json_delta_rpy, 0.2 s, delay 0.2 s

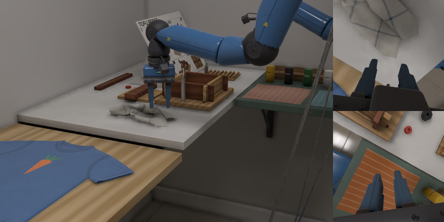R 345 -284 152, 29 -8 -95, 62 -74 25, 22. L 520 181 75, 0 0 -100, -89 -46 0, 40. Base. Camera -119 1388 506, 43 -85 -32, -89 -45 -1

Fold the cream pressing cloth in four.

{"left": {"position": {"x": 3.7, "y": -4.8, "z": -19.4}, "rotation": {"roll": 0.2, "pitch": -0.2, "yaw": -1.1}}}
